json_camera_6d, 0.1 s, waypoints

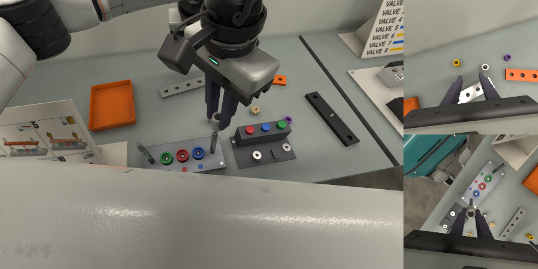R 35 -35 349, 1 47 88, -64 -67 37, 27. L -28 -303 602, -2 8 100, 100 -2 2, 50. Base. Head 5 62. Camera 504, 0 -47 -88
{"right": {"position": [0.035, -0.035, 0.349], "rotation": [-0.766, 0.570, -0.297, -0.643, -0.672, 0.368], "gripper": 0.027}, "left": {"position": [-0.028, -0.303, 0.602], "rotation": [-0.024, -0.997, 0.076, 1.000, -0.023, 0.019], "gripper": 0.050}, "base": [0.000, 0.000, 0.000], "head": [0.087, 1.083]}

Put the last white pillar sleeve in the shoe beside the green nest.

{"right": {"position": [0.034, -0.034, 0.349], "rotation": [-0.765, 0.566, -0.307, -0.644, -0.673, 0.363], "gripper": 0.017}, "left": {"position": [0.023, -0.323, 0.645], "rotation": [0.145, -0.989, -0.037, 0.986, 0.147, -0.074], "gripper": 0.050}, "base": [0.000, 0.000, 0.000], "head": [0.092, 1.075]}
